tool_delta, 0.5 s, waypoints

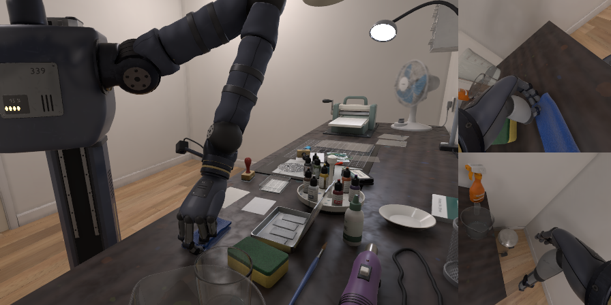R -263 9 249, 0 100 0, 21 0 -98, 96, tips 15 -12 123, 21 106 124, 4 106 125, -13 107 122, -28 104 102. L -70 321 482, 3 100 5, 48 -6 88, 5, tips 14 -37 122, 23 -57 124, 6 -56 124, -10 -41 57, -22 -41 52. Camera 336, -1 27 96, 100 3 0

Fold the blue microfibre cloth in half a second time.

R501501501500500500500 L498507489506500500495t502494498i500503499m500501499r499498498l500500499
